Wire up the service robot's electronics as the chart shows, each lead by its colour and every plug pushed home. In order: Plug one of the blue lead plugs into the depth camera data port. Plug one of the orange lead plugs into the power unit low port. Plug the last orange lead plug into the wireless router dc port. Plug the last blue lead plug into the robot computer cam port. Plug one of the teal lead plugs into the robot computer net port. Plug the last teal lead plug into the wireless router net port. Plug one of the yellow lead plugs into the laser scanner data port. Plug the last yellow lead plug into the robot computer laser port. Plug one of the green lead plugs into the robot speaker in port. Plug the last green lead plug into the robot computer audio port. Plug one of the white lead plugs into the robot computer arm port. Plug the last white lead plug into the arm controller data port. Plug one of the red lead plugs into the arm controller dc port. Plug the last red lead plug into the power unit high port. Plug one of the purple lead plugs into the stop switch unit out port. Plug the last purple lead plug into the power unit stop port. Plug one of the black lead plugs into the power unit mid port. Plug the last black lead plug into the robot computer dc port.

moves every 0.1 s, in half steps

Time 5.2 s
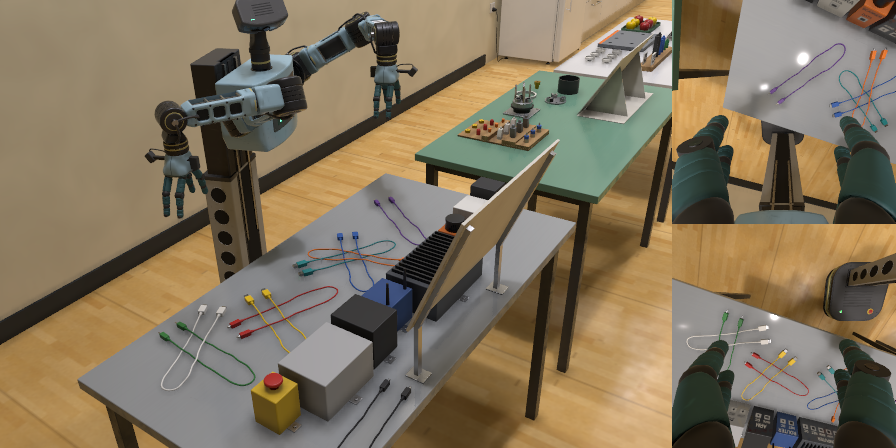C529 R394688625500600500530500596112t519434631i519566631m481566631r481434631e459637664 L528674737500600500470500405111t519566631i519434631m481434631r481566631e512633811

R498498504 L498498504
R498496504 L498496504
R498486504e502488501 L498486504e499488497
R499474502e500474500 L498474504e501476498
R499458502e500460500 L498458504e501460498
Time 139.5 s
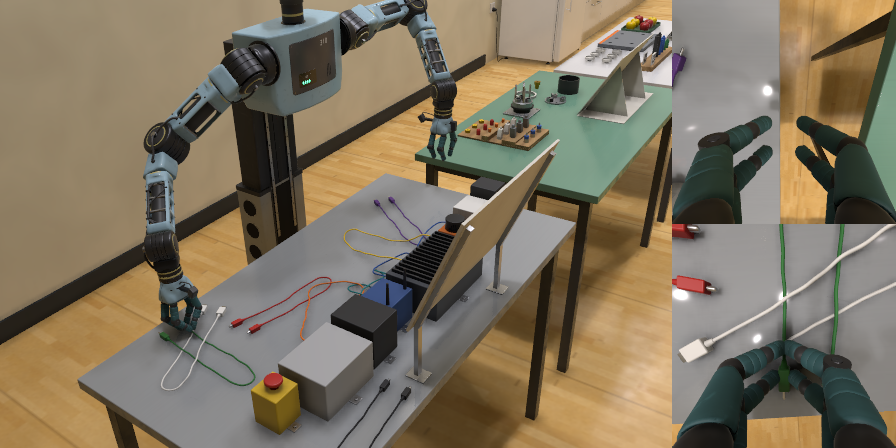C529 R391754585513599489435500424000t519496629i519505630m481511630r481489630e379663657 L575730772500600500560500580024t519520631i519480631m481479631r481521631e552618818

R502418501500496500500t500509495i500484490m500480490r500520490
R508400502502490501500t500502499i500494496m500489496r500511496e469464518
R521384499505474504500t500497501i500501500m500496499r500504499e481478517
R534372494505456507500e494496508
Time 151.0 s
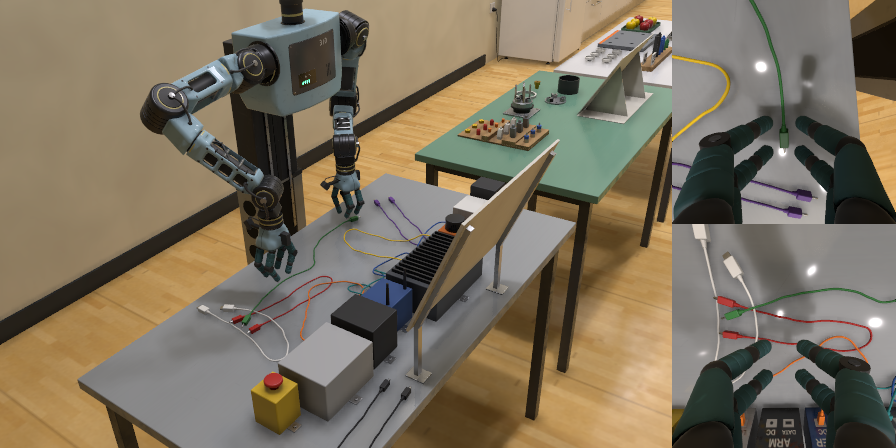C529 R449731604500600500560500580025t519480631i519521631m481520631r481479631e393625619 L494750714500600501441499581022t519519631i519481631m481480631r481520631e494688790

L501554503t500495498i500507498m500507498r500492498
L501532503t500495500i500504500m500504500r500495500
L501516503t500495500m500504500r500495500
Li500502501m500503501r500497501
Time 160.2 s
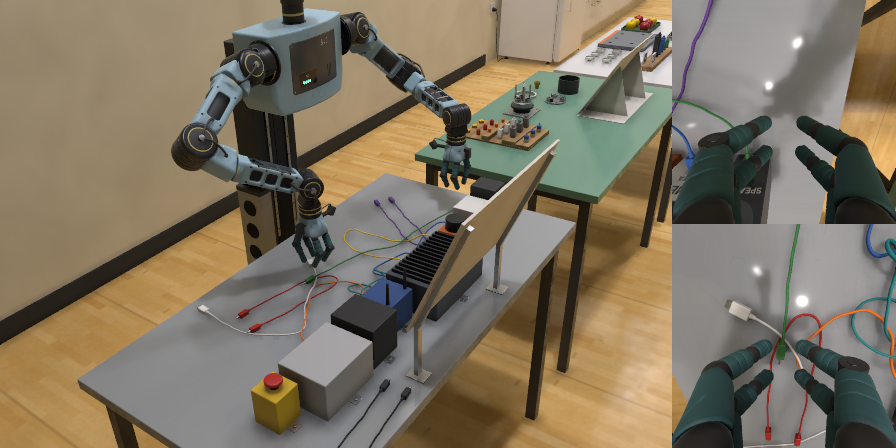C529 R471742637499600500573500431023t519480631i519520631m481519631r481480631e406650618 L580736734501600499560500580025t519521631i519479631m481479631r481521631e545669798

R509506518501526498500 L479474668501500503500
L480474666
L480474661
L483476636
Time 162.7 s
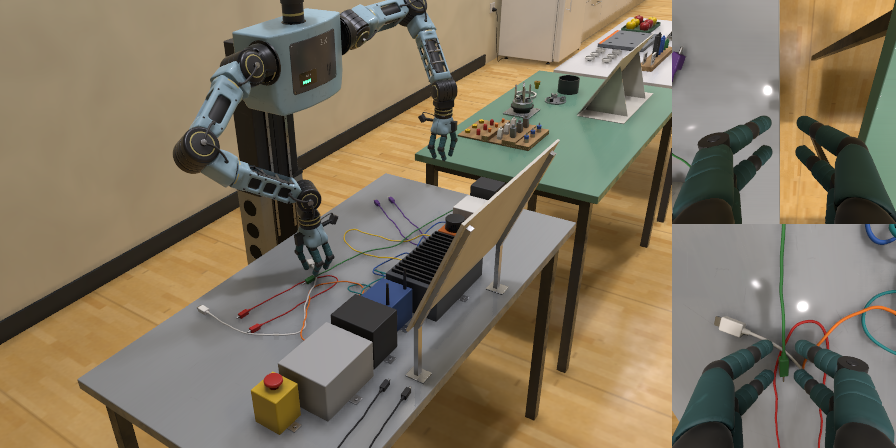C529 R471751637505600505566501425021t519481631i519519631m481519631r481481631e407653619 L575730772500600500560500580025t519521631i519479631m481479631r481521631e551619818

R496550500t500505498i500493498m500492497r500507498
R497532501t500505500i500496500m500495500r500504500 L497500501
Ri500496500r500504500
R497506501t500503501i500498501m500498501r500503501
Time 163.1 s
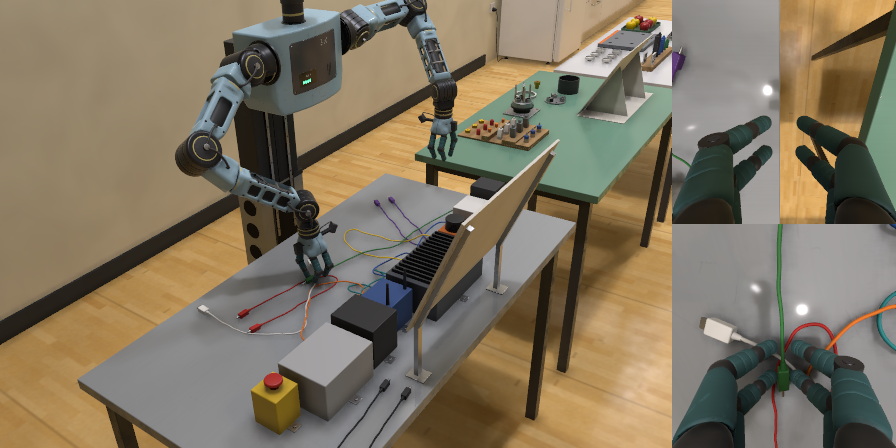C529 R471756637507600506566500424012t519486631i519515630m481514631r481485631e407656621 L575730772500600500560500580025t519521631i519479631m481479631r481521631e551619818

Rt500504501i500497501m500496501r500504501
Rt500505500i500496500r500502500
Rt500506500i500496500m500501500r500499500 L498498499
Rt500506499i500495500
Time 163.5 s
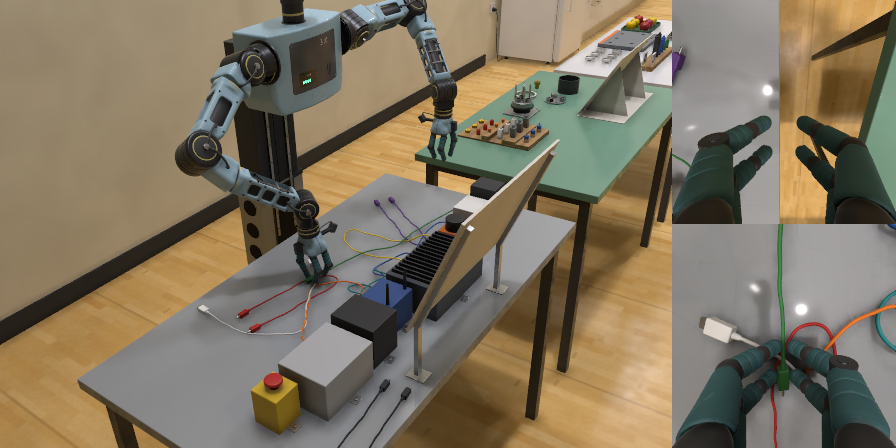C529 R471756637507600505566500425003t519492631i519511631m481514631r481485632e407656621 L575730772500600500560500580025t519521631i519479631m481479631r481521631e551619818

Rt500506499i500496500
R497498501t500505500i500496500
R497474501498500504500t500505500i500495500
R503444504495496506500t500505500i500494500
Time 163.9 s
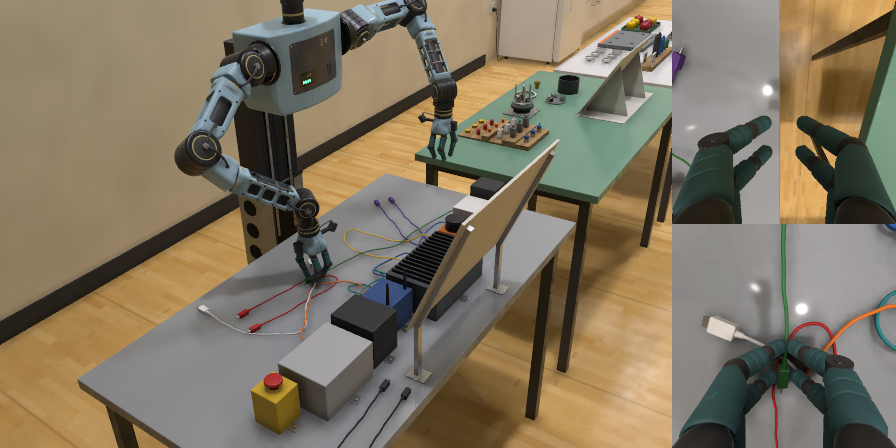C529 R471754637506600505566500425000t519495632i519510632m481515631r481485631e407655621 L575730772500600500560500580025t519521631i519479631m481479631r481521631e551619818

R523416513491480509500i500493499
R548404525490458511500i500491499
R582412542492428507500t500509496i500487494m500491497r500510497
R611430556496404505500t499521488i500470481m500474487r500527486e599538492
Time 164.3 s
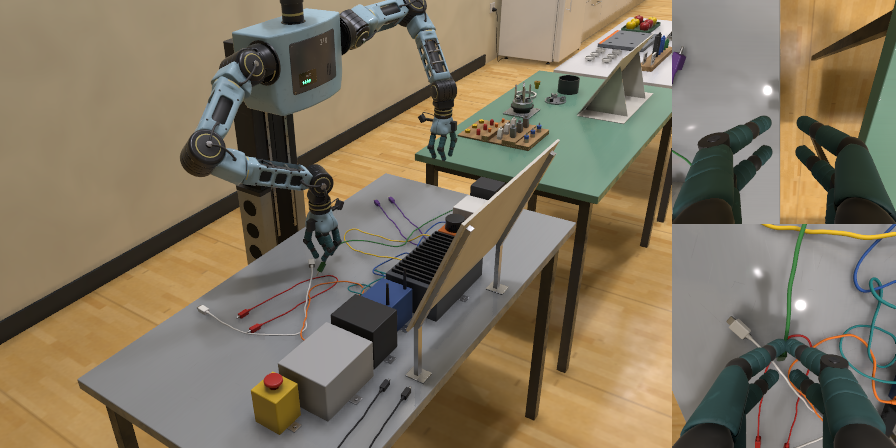C529 R480740642501600501583500445000t519496633i519508633m481511630r481489630e411654619 L575730772500600500560500580025t519521631i519479631m481479631r481521631e551619818

R631452565496388503500t499531478i500458465m500461473r500540472
R640470569497378501500t500532475i500455460m500465472r500535471
R642488570498376499500m500467473r500533473
R642504573498374499500r500533473
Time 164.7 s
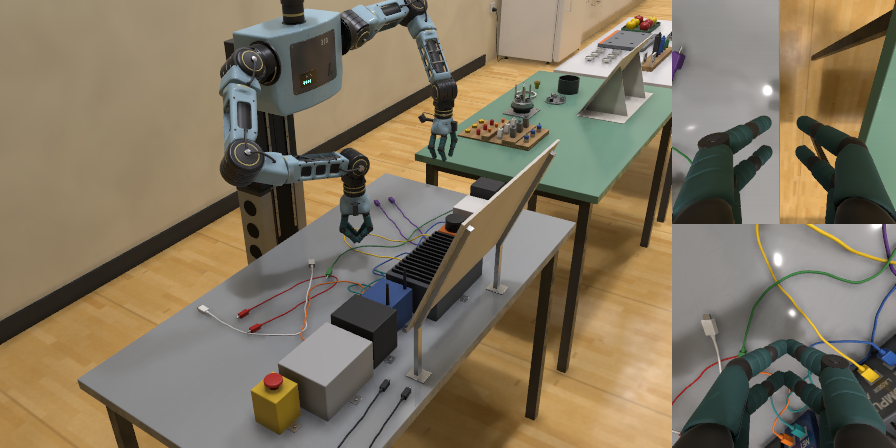C529 R503736653500600500599500510000t519498631i519507633m481505627r481495628e433662620 L575730772500600500560500580025t519521631i519479631m481479631r481521631e551619818

R639520571500376500500t500527478i500456460
R637532566501382498500
R628542548501400498500
R613548528499420497500t499522484i500462469m500473481r500527480
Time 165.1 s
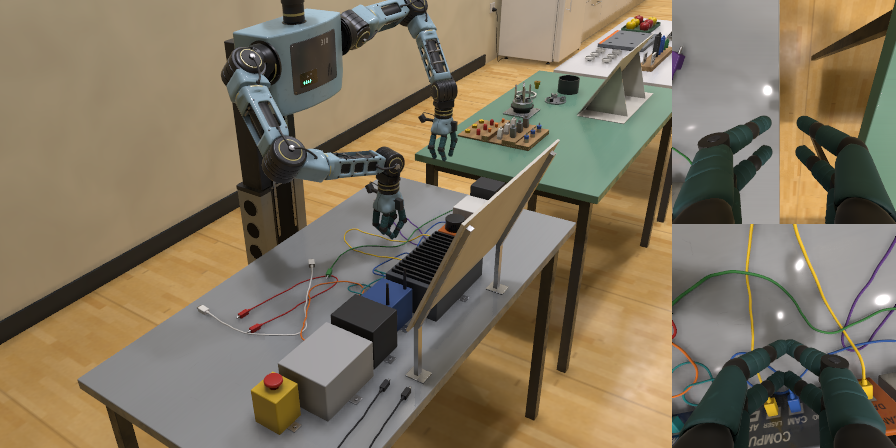C529 R526741663499600500574501568000t519498630i519506632m481505628r481495628e457666629 L575730772500600500560500580025t519521631i519479631m481479631r481521631e551619818

R592550502500448496500t499517489i500469478m500481488r500520487
R567546486500470496500t500511493i500478486m500490494r500511493
R539532483t500505497i500488493m500499499r500502499
R517516488t500500499i500497498m500507502r500494502
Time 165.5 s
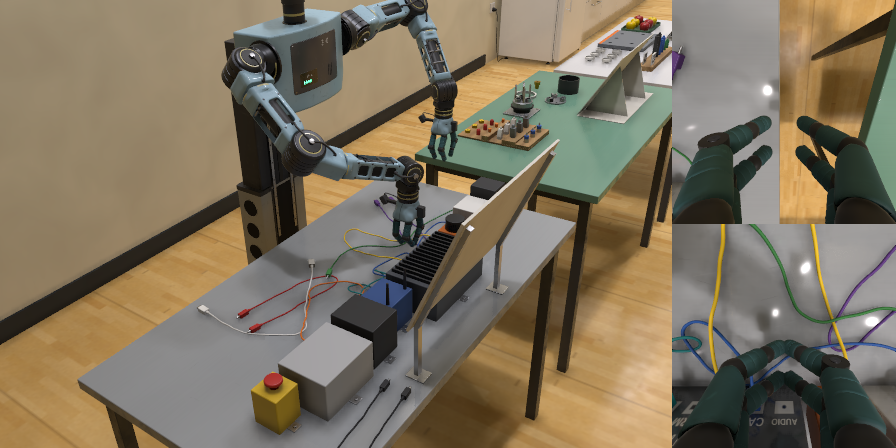C529 R536748662499600500560501580000t519495630i519506631m481506628r481494628e469666638 L575730772500600500560500580025t519521631i519479631m481479631r481521631e551619818

Rt500500499i500497498
Rr500495501
Rm500502501r500498501
Rm500499500
Rt500498500i500502500m500500501r500500501
Rr500501501
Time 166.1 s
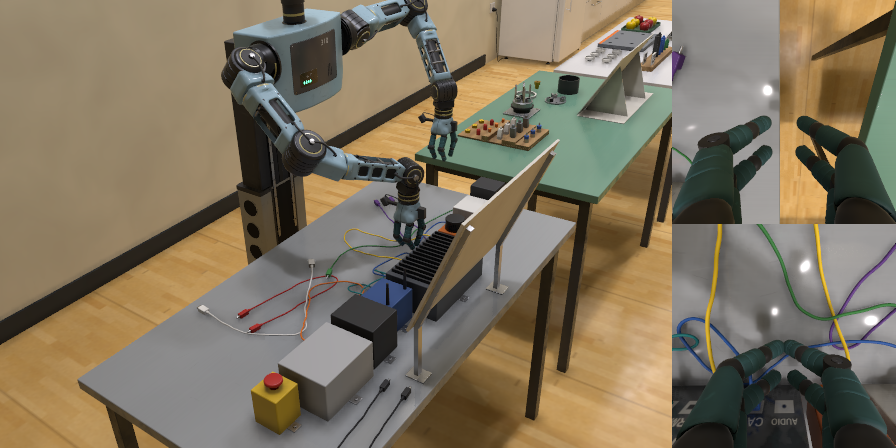C529 R537749661501600500560500580000t519492630i519507631m481511630r481489630e469666639 L575730772500600500560500580025t519521631i519479631m481479631r481521631e551619818

Rm500499501
Rt500500501i500499500m500498501r500502501
Rr500503500
Rt500497500i500502500m500497500r500504500
Rt500497500i500502500m500496500r500504500
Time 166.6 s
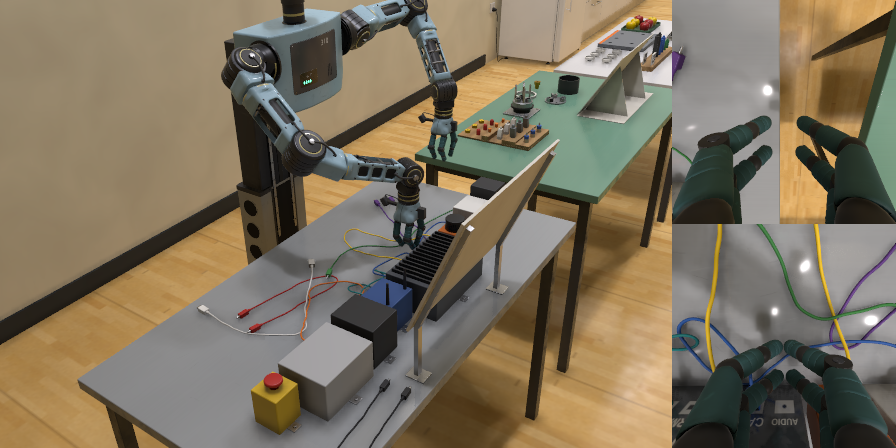C529 R537749661501600500560500580001t519491631i519508631m481509631r481493631e469666638 L575730772500600500560500580025t519521631i519479631m481479631r481521631e551619818

Rm500496500r500504500
R492488498500502500500m500498500r500501500
R485466499500506500500t500511495i500483491m500484491r500516491e492486476
R457456493502522501500t500504500i500496500m500496500r500503500
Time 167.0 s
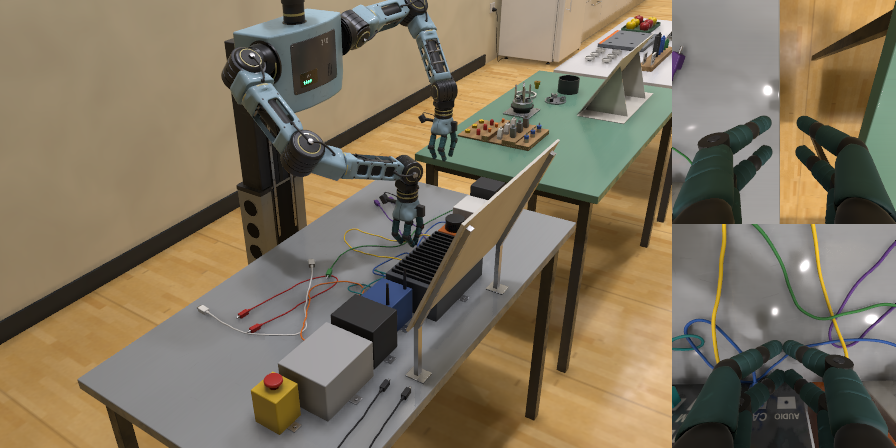C529 R536746661501600500562500579000t519493629i519505629m481506630r481495631e468666637 L575731772500600500560500580025t519521631i519479631m481479631r481521631e551619818

R417462482502544501500i500498501r500502500
R382478472502562501500t500487501i500515501m500514500r500486500
R361492466502576501500i500514500m500513499
R354498463499580502500t500490500i500512500
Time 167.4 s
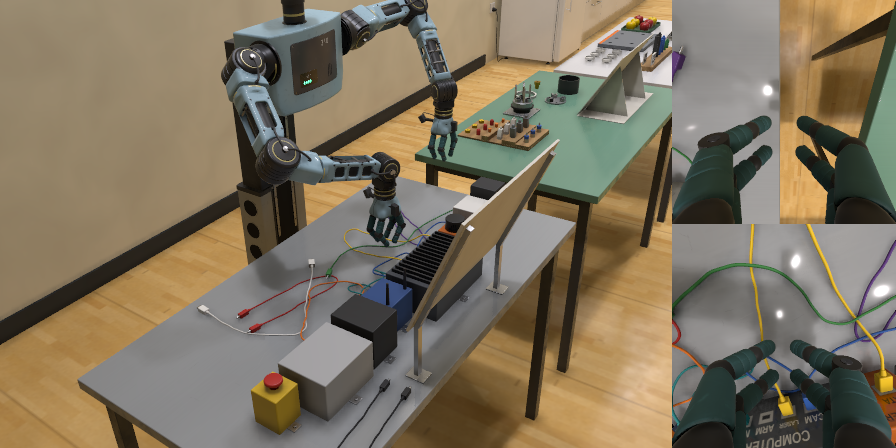C529 R518742657501600500585499553018t519482631i519516631m481516631r481484631e453665627 L575730772500600500560500580025t519521631i519479631m481479631r481521631e551619818

R350502461501584503500t500497500r500494500
R352504462501582503500m500502500
R354504463501582503500
R367504467499574502500
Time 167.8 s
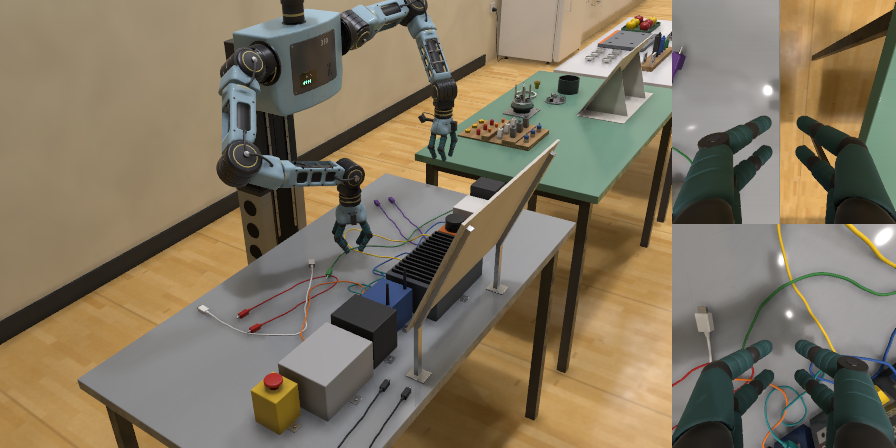C529 R494743651501600500600499509023t519481631i519519631m481520631r481481631e431663620 L575730772500600500560500580025t519521631i519479631m481479631r481521631e551619818

R387502472499562502500
R420502482500544500500
R454500489
hold
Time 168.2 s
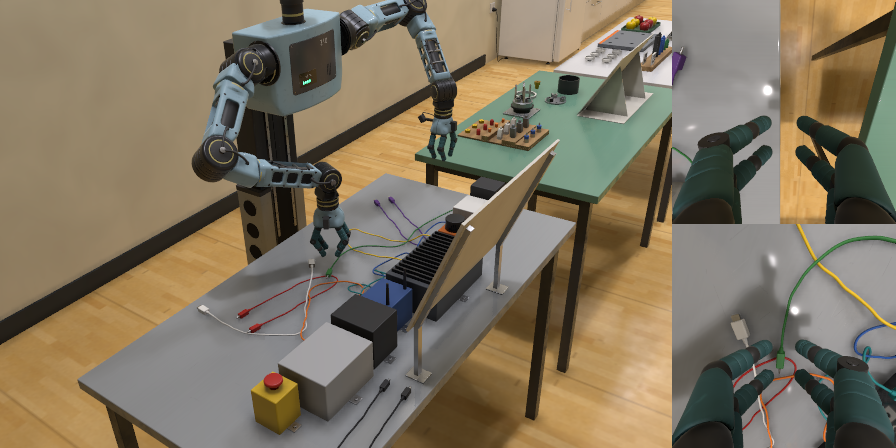C529 R482743647501600500599499485023t519481631i519520631m481520631r481481631e417659619 L575730772500600500560500580025t519521631i519479631m481479631r481521631e551619818

R494500499
hold
hold
hold
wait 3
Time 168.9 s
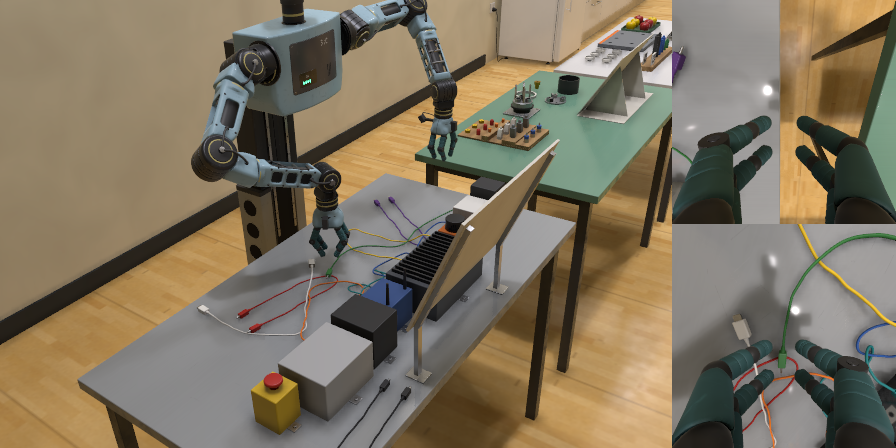C529 R481743647500600500599500484023t519481631i519520631m481520631r481481631e417658619 L575730772500600500560500580025t519521631i519479631m481479631r481521631e551619818

R497526496500510500500
R495552493500518500500
R495570493500518500500
R495570493i500499500m500499500r500501500e516522512
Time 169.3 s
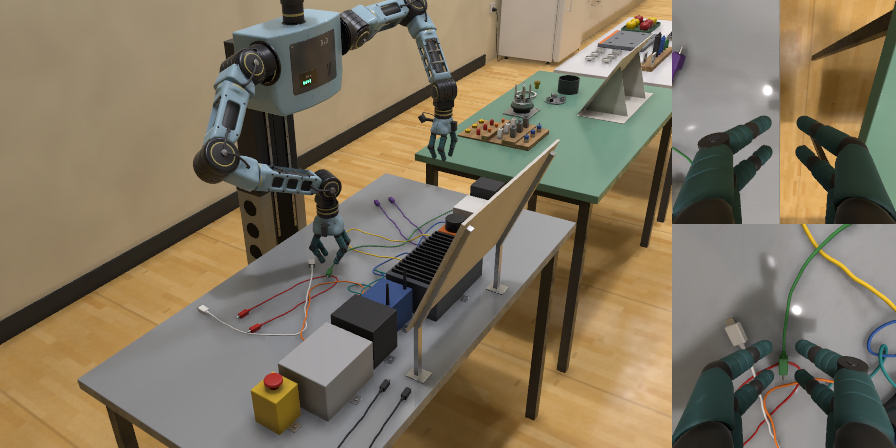C529 R481750647500600500597500477023t519481631i519520631m481520631r481481631e418661621 L575730772500600500560500580025t519521631i519479631m481479631r481521631e551619818

R496552498500506500500t500505499i500492498m500492498r500508498e515516510
R496532498t500504500i500495500m500496500r500505500
Rt500504500i500496500m500496500r500505500
R497506501t500503501i500497501m500497501r500503501
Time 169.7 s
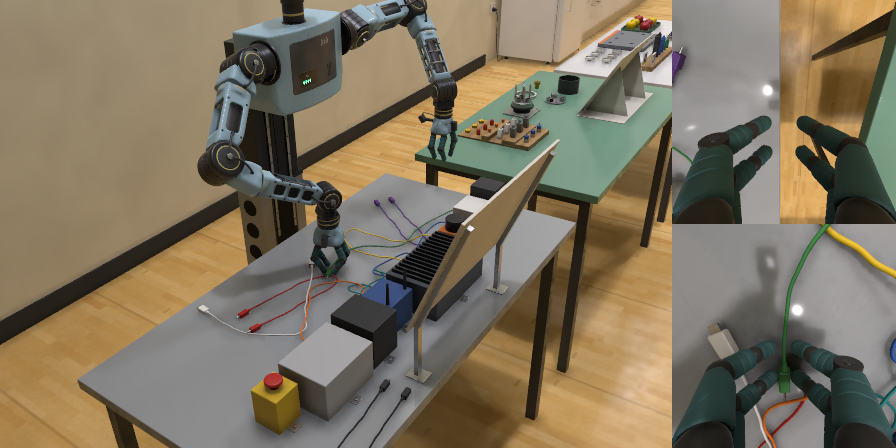C529 R481757646500600500597500475014t519484631i519515631m481515631r481486631e420663622 L575730772500600500560500580025t519521631i519479631m481479631r481521631e551619818

Rt500504500i500496500m500496500r500504500
Rt500505500i500496500m500496500r500505500
R498500499t500505500i500495500m500501500r500500499
Rt500505500i500496500r500499500
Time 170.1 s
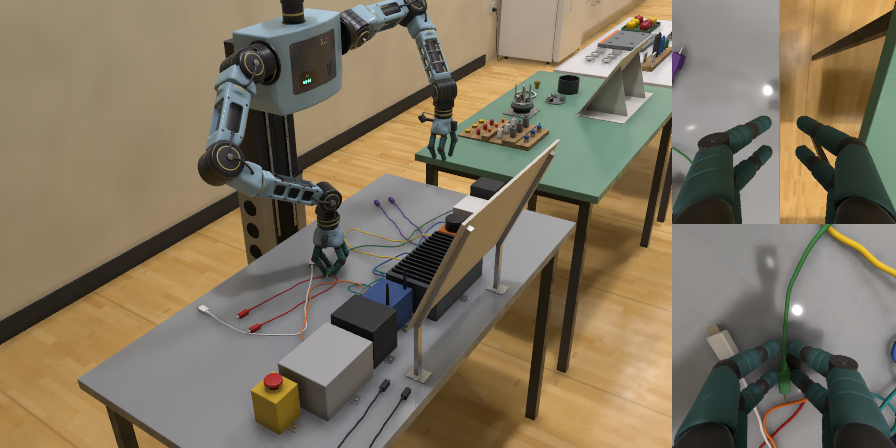C529 R481757646500600500597500475004t519490631i519510631m481514631r481487632e420663622 L575730772500600500560500580025t519521631i519479631m481479631r481521631e551619818

Rt500505500i500496500
Rt500505500i500495500
Rt500505500
Rt500506500i500494500r500501500
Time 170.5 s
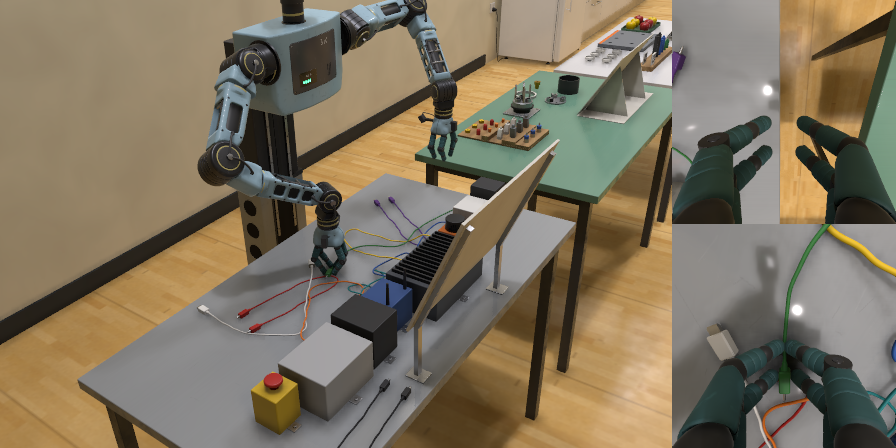C529 R481757646500600500597500475000t519493632i519508632m481515631r481486631e420663622 L575730772500600500560500580025t519521631i519479631m481479631r481521631e551619818

Rt500507499i500493499
Rt500506499i500492499
Rt500515492i500479489m500482492r500519492
Rt500526483i500464474m500465480r500534479
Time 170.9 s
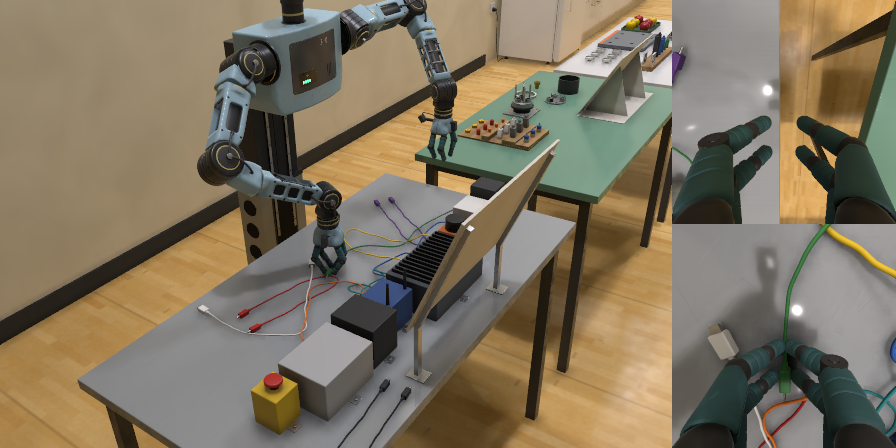C529 R481757646500600500597500475000t519495633i519507633m481514631r481488631e420663622 L575730772500600500560500580025t519521631i519479631m481479631r481521631e551619818

Rt500534475i500455459m500456467r500543466
R497498501
R496474500t500531476m500459468
R501446503500496500500
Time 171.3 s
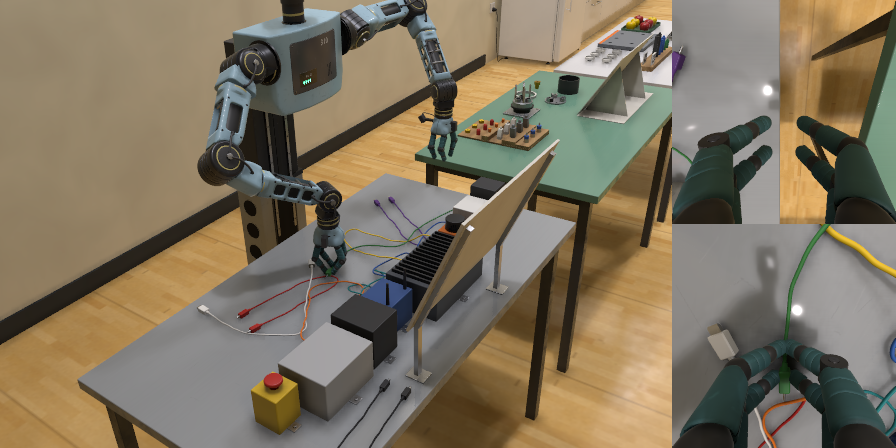C529 R481756646500600500597500475000t519497631i519506632m481511630r481489631e419663622 L575730772500600500560500580025t519521631i519479631m481479631r481521631e551619818

R522422510500482500500
R551416522500464500500t500531477
R587434535500440500500
R616460549500420500500
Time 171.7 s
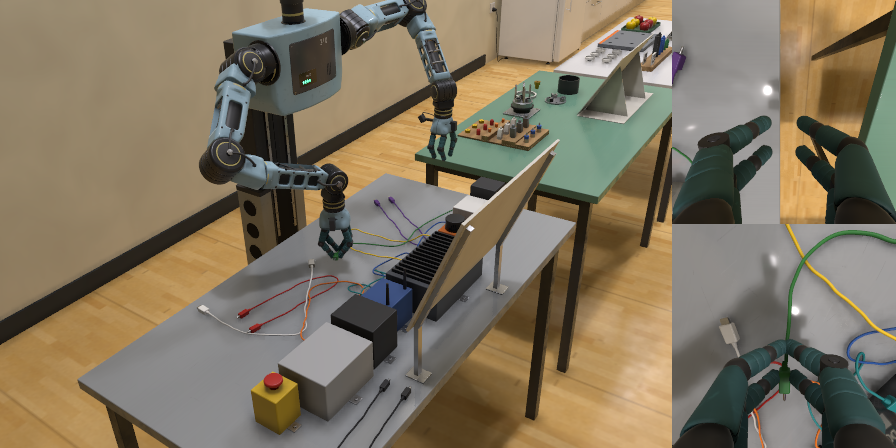C529 R486745648500600500599500487000t519497631i519506632m481511630r481489631e423661620 L575730772500600500560500580025t519521631i519479631m481479631r481521631e551619818

R635484556500406500500
R644494560500400500500
R644498560498400499500
R640502556498404499500
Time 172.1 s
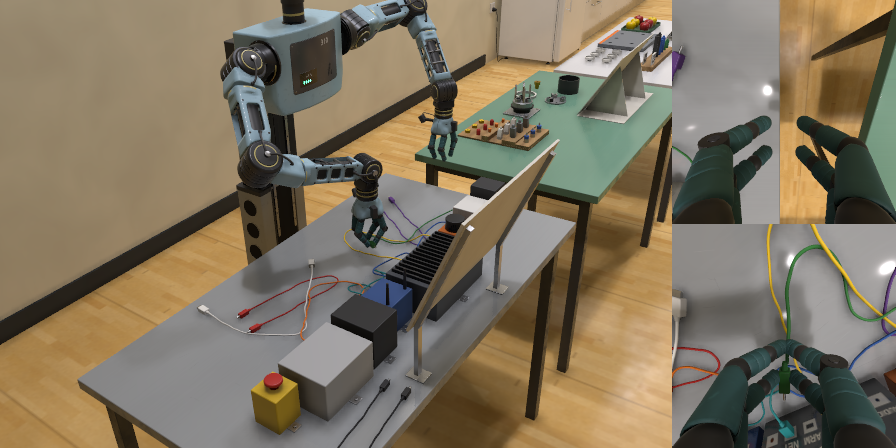C529 R511742658499600500589501545000t519497631i519506632m481511630r481489631e446666625 L575730772500600500560500580025t519521631i519479631m481479631r481521631e551619818

R629512540499418497500
R618524521499434497500
R593534500499456497500
R567536486499476497500
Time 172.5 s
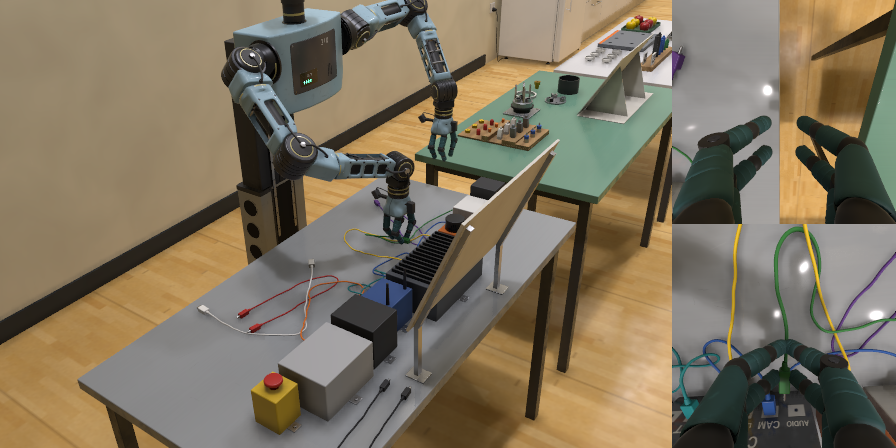C529 R532746663499600500564501577000t519497631i519506632m481511630r481489631e465666635 L575730772500600500560500580025t519521631i519479631m481479631r481521631e551619818

R539528483
hold
hold
hold
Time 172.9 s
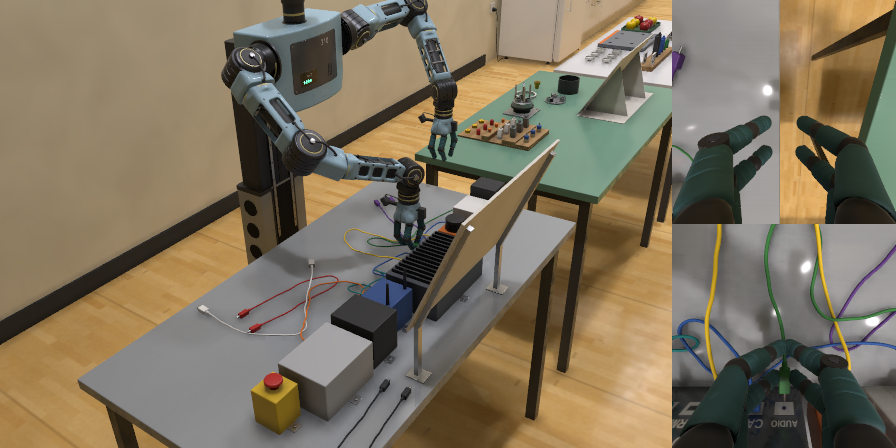C529 R537749661500600499560501580000t519497631i519506632m481511630r481489631e469666639 L575730772500600500560500580025t519521631i519479631m481479631r481521631e551619818

R496500498501500498500
hold
hold
hold
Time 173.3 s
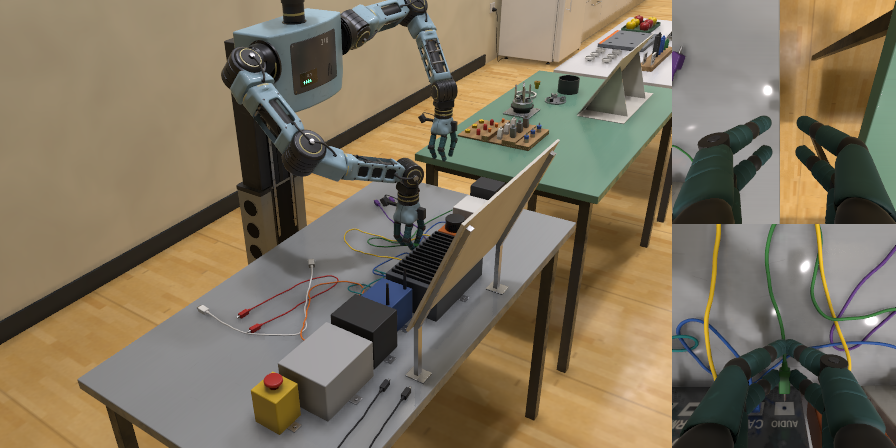C529 R537749661500600500560500580000t519497631i519506632m481511630r481489631e469666639 L575730772500600500560500580025t519521631i519479631m481479631r481521631e551619818

hold
hold
R506498492504498506500
R513496486510498511500
R517496484510498511500
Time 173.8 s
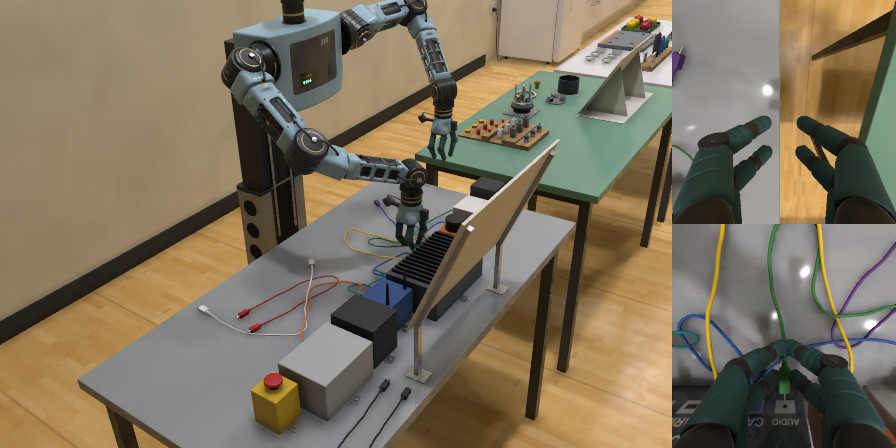C529 R538749660496600503559500580000t519497631i519506632m481511630r481489631e471666640 L575730772500600500560500580025t519521631i519479631m481479631r481521631e551619818

R516498485505498507500
R515498487
R512498488
R511496490
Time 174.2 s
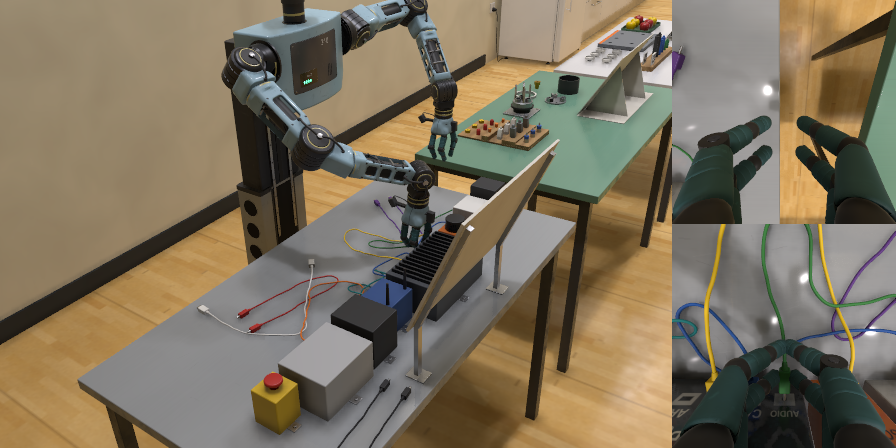C529 R541749658494600504559500581000t519497631i519506632m481511630r481489631e474665643 L575730772500600500560500580025t519521631i519479631m481479631r481521631e551619818

R509498491
hold
hold
hold
